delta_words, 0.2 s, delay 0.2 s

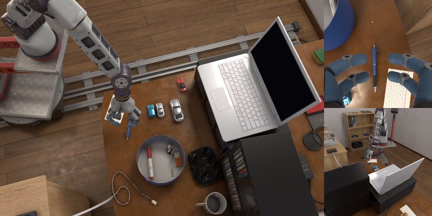R -154 1175 378, -4 91 -42, -99 0 10, 34, tips 18 -25 131, 18 25 131, -18 25 131, -18 -25 131. Base. Camera 1254, 0 93 36, 100 0 0

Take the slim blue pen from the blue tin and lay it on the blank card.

R right 13 up 2 near 15 tipaway 0 close 1t500500499i500501500m500500500r500500500 B500500500
